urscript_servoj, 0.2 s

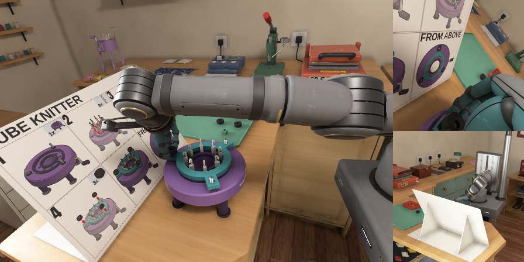R joints -34 64 -60 36 14 95 89, 602 47 119, 1 -1 -100, 2 -100 1, 18, tips 14 23 104, 18 53 105, 4 56 105. Torso joints 539. Base. Camera 419 448 425, 23 -82 -52, -97 -20 -11
servoj([-0.5876, 1.1242, -1.0488, 0.6227, 0.2473, 1.6542, 1.5455])
rq_move(197)
set_thumb([0.014, 0.023, 0.104])
set_index([0.018, 0.053, 0.105])
set_middle([0.004, 0.056, 0.105])
set_torso([0.539])
set_base([0.000, 0.000, 0.0000])

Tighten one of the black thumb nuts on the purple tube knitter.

servoj([-0.5977, 1.1168, -1.0488, 0.6396, 0.2464, 1.6497, 1.5388])
rq_move(244)
set_thumb([0.014, 0.030, 0.103])
set_index([0.018, 0.048, 0.104])
set_middle([0.004, 0.052, 0.104])
set_base([0.000, 0.000, 0.0001])
